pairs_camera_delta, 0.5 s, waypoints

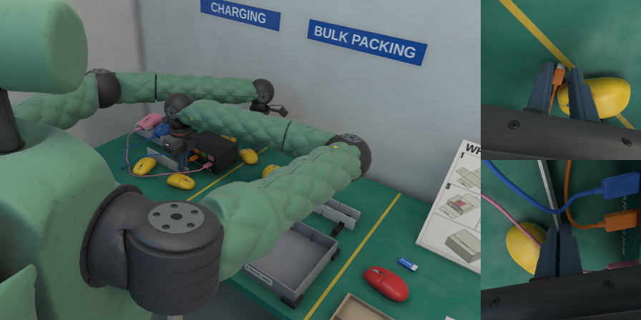R -187 20 1246, -4 83 55, 62 -41 67, 1. L 61 -51 1390, -3 83 55, -8 55 -83, 18. Base. Camera 750, 4 -83 -55

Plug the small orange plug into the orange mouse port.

R: position x=+0 y=+0 z=+0 grip=-1 | L: position x=+0 y=+9 z=+7 | base forward=+0 left=+0 turn_left=+0.0
